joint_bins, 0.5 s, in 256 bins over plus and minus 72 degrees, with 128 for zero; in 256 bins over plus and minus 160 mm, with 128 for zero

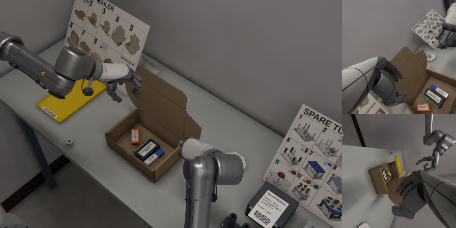R joints 29 40 -3 116 81 -82 -73, 642 -235 191, 61 20 -77, -23 97 7, 36, tips 14 25 134, 26 76 135, 7 77 135, -11 44 71. L joints 76 53 -70 126 45 -71 72, 628 45 263, 15 -6 -99, -90 40 -17, 40, tips 14 -22 134, 25 -78 136, 7 -78 136, -11 -44 71. Torso joints 760. Base. Camera 61 -630 1202, 49 42 -76, 65 -76 0

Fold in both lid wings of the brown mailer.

139 127 128 99 151 120 79 87 128 128 128 128 128 128 128 128 128 128 128 128 141 117 130 110 128 115 138 86 129 126 128 128 128 128 128 128 127 128 128 129 127 128 128 128
